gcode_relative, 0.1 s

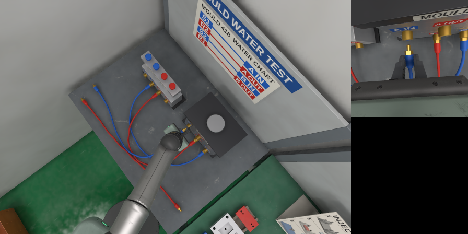R 704 44 132, 38 0 -92, -32 -94 -14, 16. Camera 579 -2 1137, 17 10 -98, 55 -84 1

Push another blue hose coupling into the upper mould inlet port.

G91 G1 X5.1 Y-1.4 Z-0.3 A0.0 B0.0 C0.0 S0.5
